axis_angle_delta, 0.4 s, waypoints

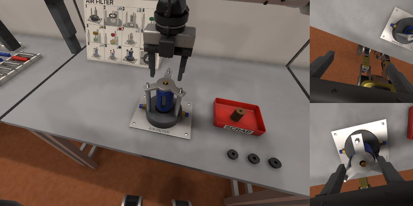R 425 0 191, 0 0 -100, -13 -99 0, 68. L 331 229 314, 0 0 -100, 0 -100 0, 110. Base. Head 5 50. Camera 117 7 426, 64 6 -77, 9 -100 0

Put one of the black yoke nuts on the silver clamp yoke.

right position: -2.4 -3.3 2.9; rotation: -0.34 0.70 -0.62 0.1
left position: 0.0 0.0 0.0
base: 0.0 0.0 0.0
head: 0.0 -0.1
